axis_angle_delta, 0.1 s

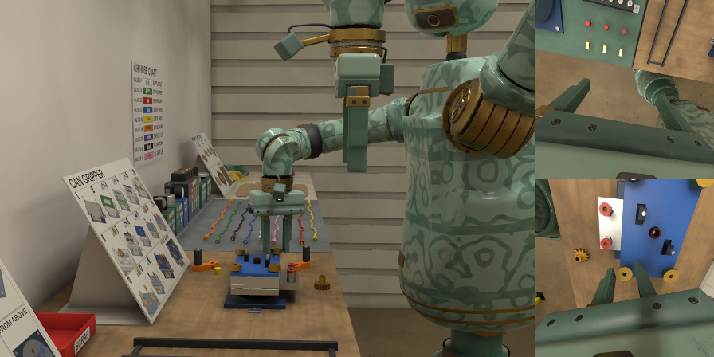R 402 -77 91, 1 1 -100, 94 34 1, 32. L 275 413 325, 0 0 -100, 0 -100 0, 110. Base. Camera 324 1140 384, 8 -99 -12, -100 -8 0

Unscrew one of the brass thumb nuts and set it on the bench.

right position: 0.0 -0.1 0.0; rotation: 0.00 0.00 -1.00 26.5
left position: 0.0 0.0 0.0
